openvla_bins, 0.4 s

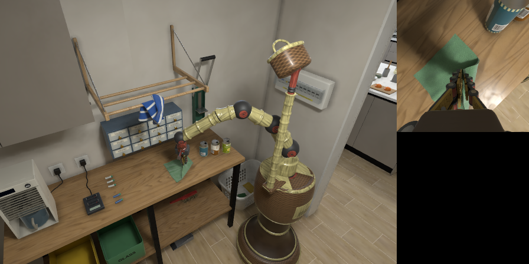R -99 211 1734, 5 63 77, 98 10 -14, 4. Camera 2130, 0 -82 -57

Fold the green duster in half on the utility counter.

157 129 113 118 151 172 11
